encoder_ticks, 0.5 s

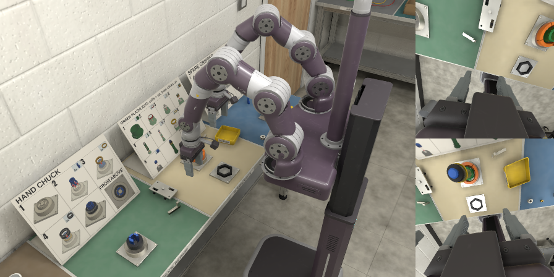R joints -22 29 12 106 0 34 26, 419 -48 248, -1 0 -100, -8 -100 0, 80. L joints 4 17 33 107 1 23 -5, 388 214 207, -1 0 -100, 0 -100 0, 60. Torso joints 820. Base. Camera -197 1077 1221, 39 -66 -64, -88 -48 -5
1803,2378,2180,3252,2047,2434,2345,80,2099,2246,2423,3263,2055,2310,1993,60,820,0,0,2048

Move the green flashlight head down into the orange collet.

done
